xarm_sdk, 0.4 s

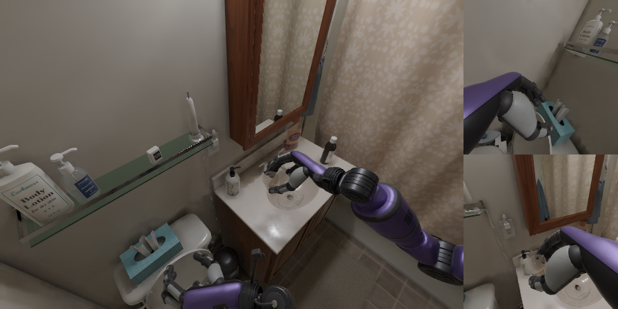R 825 -227 299, 51 44 -74, 73 -67 10, 57, tips 27 36 218, 42 118 219, 10 119 219, -17 75 98, -39 74 89. L 817 232 215, 88 -4 -48, -11 -99 -11, 70, tips 27 -34 218, 42 -130 220, 11 -130 219, -17 -70 116, -37 -68 104. Camera 510 261 1003, 55 -46 -70, -66 -75 -2
right.set_servo_cartesian([824.9, -226.7, 298.6, 172.1, -41.7, 52.6])
right.set_gripper_position(287)
right.move_thumb(26.8, 36.0, 217.9)
right.move_index(42.1, 118.3, 219.4)
right.move_middle(10.2, 119.4, 218.9)
right.move_ring(-17.5, 75.0, 98.2)
right.move_little(-38.6, 73.7, 89.2)
left.set_servo_cartesian([817.3, 232.5, 215.2, -167.3, -60.8, -17.2])
left.set_gripper_position(353)
left.move_thumb(26.8, -33.9, 217.6)
left.move_index(41.7, -130.0, 219.7)
left.move_middle(11.0, -129.9, 219.1)
left.move_ring(-17.0, -70.3, 115.6)
left.move_little(-36.9, -68.4, 103.9)

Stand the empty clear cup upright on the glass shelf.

right.set_servo_cartesian([834.7, -126.3, 352.1, 182.3, -52.6, 43.4])
right.set_gripper_position(212)
right.move_thumb(26.8, 54.0, 214.9)
right.move_index(40.4, 108.8, 217.7)
right.move_middle(10.7, 113.2, 217.0)
right.move_ring(-17.8, 75.5, 97.8)
right.move_little(-37.7, 73.7, 89.2)
left.set_servo_cartesian([817.2, 232.4, 214.9, -167.3, -60.8, -17.2])
left.set_gripper_position(352)
left.move_thumb(26.8, -34.0, 217.6)
left.move_middle(11.0, -129.6, 219.8)
left.move_ring(-17.1, -70.3, 115.7)
left.move_little(-36.7, -68.6, 103.4)
